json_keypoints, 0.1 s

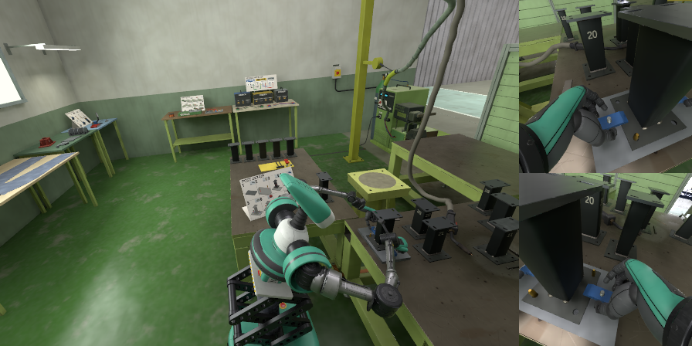R 681 3 60, 3 44 -90, 100 -5 1, 25, tips 15 19 124, 15 75 126, 6 43 73, -10 40 65, -21 39 59. L 688 186 59, -2 -50 -87, -100 5 0, 25, tips 15 -19 124, 15 -74 125, 6 -43 74, -10 -40 65, -21 -39 59. Base. Camera -119 -905 1075, 11 89 -44, 98 -16 -8
{"right": {"points": [676.7, -50.2, 167.0, 658.3, 4.1, 59.2, 703.1, 2.0, 59.9], "thumb": [15.3, 19.2, 124.4], "index": [15.3, 74.7, 125.7], "middle": [6.4, 43.4, 73.5], "ring": [-9.8, 40.3, 65.2], "little": [-21.2, 39.0, 58.8]}, "left": {"points": [690.8, 246.3, 162.6, 665.9, 187.5, 58.5, 710.4, 185.3, 58.7], "thumb": [15.5, -19.1, 124.5], "index": [15.0, -74.3, 125.4], "middle": [6.4, -43.1, 73.6], "ring": [-10.3, -40.3, 65.2], "little": [-21.4, -38.9, 59.0]}, "base": [0.0, 0.0, 0.000]}

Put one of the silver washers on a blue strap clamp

{"right": {"points": [650.1, -72.9, 213.8, 631.7, -18.7, 106.0, 676.1, -20.8, 106.6], "thumb": [15.4, 18.6, 124.4], "index": [15.3, 74.5, 125.7], "middle": [6.3, 43.3, 73.8], "ring": [-9.8, 40.3, 66.0], "little": [-20.9, 39.0, 58.9]}, "left": {"points": [672.4, 266.0, 203.5, 647.2, 207.4, 99.4, 692.1, 205.1, 99.5], "thumb": [15.9, -19.3, 124.5], "index": [14.9, -74.4, 125.5], "middle": [6.3, -43.1, 74.1], "ring": [-10.3, -40.6, 65.1], "little": [-20.8, -38.7, 59.8]}, "base": [-0.1, 0.0, 0.000]}
